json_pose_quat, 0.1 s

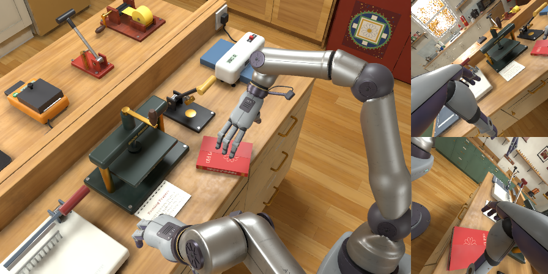R 476 -296 122, 5 0 -100, 21 98 1, 106, tips 17 -32 124, 31 134 124, 6 135 125, -20 135 121. L 449 176 290, 0 0 -100, -97 23 0, 106, tips 17 12 136, 28 -115 137, 6 -116 138, -18 -116 134. Camera 238 449 1070, 28 -57 -77, -90 -44 0
{"right": {"position": [0.476, -0.296, 0.122], "rotation": [0.023, 0.106, 0.994, 0.002], "gripper": 0.106, "thumb": [0.017, -0.032, 0.124], "index": [0.031, 0.134, 0.124], "middle": [0.006, 0.135, 0.125], "ring": [-0.020, 0.135, 0.121]}, "left": {"position": [0.449, 0.176, 0.290], "rotation": [0.000, -0.620, 0.785, 0.000], "gripper": 0.106, "thumb": [0.017, 0.012, 0.136], "index": [0.028, -0.115, 0.137], "middle": [0.006, -0.116, 0.138], "ring": [-0.018, -0.116, 0.134]}}

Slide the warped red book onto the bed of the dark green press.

{"right": {"position": [0.478, -0.297, 0.104], "rotation": [0.023, 0.027, 0.999, 0.003], "index": [0.030, 0.134, 0.125], "middle": [0.005, 0.135, 0.126], "ring": [-0.019, 0.134, 0.121]}}
